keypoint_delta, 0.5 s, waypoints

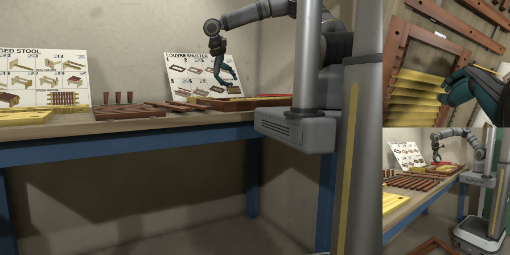R 165 -13 1023, 79 61 6, -61 75 25, 14, tips 13 27 104, 18 53 105, 3 53 105. Base. Camera 893, 0 17 99, 100 2 0

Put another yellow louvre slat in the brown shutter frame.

R487487577468524415481518454t500499500i500500500m500499500
